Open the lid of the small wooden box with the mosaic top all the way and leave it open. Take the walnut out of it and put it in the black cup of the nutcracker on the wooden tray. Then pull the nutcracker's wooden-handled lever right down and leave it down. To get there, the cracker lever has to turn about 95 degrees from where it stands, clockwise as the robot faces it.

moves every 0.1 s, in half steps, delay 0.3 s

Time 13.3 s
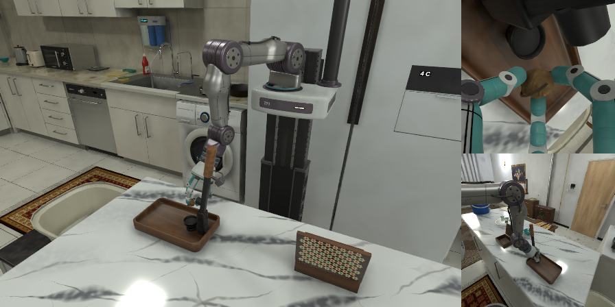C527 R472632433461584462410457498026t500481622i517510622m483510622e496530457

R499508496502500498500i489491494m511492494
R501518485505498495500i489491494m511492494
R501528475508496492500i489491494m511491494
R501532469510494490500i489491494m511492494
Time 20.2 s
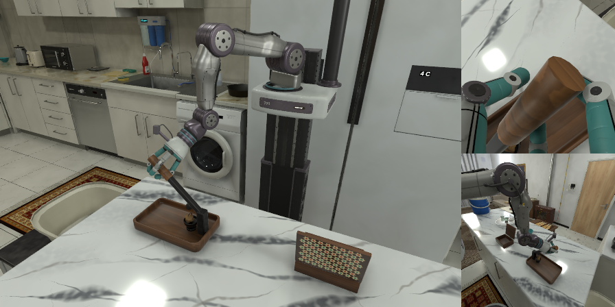C527 R444609434434559453491556582018t500484623i513508623m487508623e490519467

R475570518472526486500
R481568515475524487500
R486564511479518490500
R490558510484514493500
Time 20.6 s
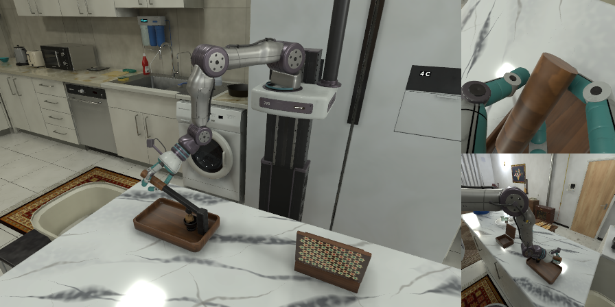C527 R437622438431557456513569571018t500484623i514508623m487508623e486534469

R492554508488512494500
R495548507490510494500
R497544507490508494500t500502499
R499542506491508496500t500504499
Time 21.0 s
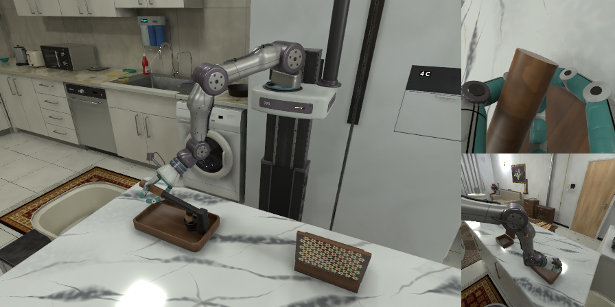C527 R433635440429556457525577558019t500483624i514508623m487508623e486548471

R501540506493506495500
R501534506495504495500t500506498
Rt500508498
Rt500509498
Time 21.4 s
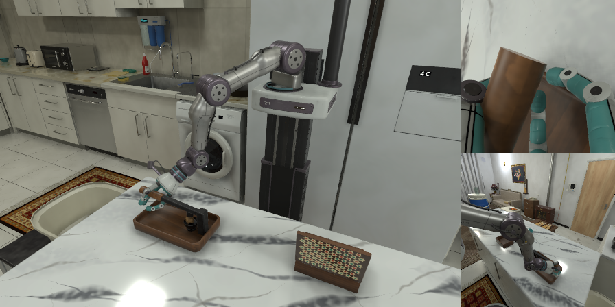C527 R432642440428555458531580552021t500480624i514508623m487508623e487557473

R503518503t500510498
Rt500512498
Rt500513497
Rt500512497
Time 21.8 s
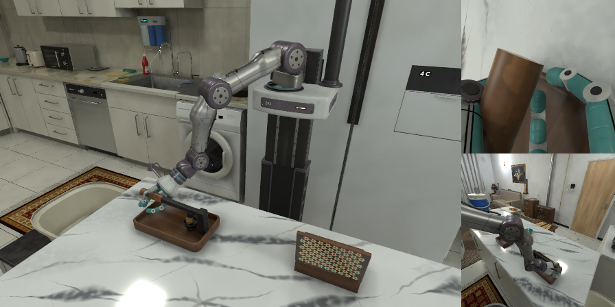C527 R432643440428556459533580551021t500479624i514508623m487508623e488559473

Rt500511497
R509506502498498500500t500509497i502501500m498501500
R511492502503494503500t500508497
R513480501507492505500t500504498i504502500m496502500
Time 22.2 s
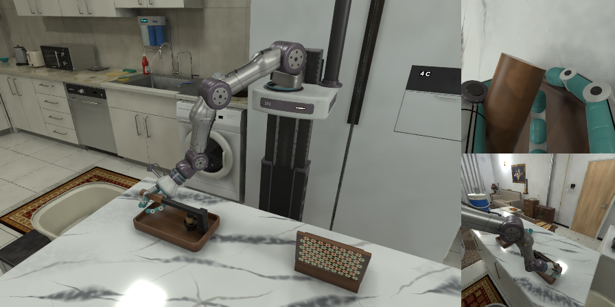C527 R432644440428556459533579551019t500483624i514508623m487508623e488560474

R514472499510490506500t500503498
R514468499510490506500t500499499i505503500m495503500
R514464499510490508500t500498499
R514466499508490508500t500495499i505503500m495503500
